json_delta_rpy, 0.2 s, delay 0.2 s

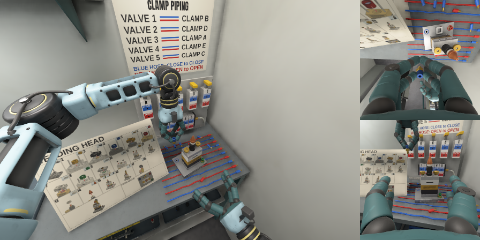R 358 -65 1011, 77 64 7, 64 -77 0, 112, tips 19 -66 131, 19 66 131, -19 66 131, -19 -66 131. L 477 99 1112, -9 -5 -99, 54 -84 -1, 0, tips 19 5 131, 19 -6 131, -19 -12 131, -19 13 131. Base. Camera 138 13 1467, 77 12 -62, 16 -99 0

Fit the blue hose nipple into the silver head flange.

{"left": {"position": {"x": 14.2, "y": 2.9, "z": -11.0}}}
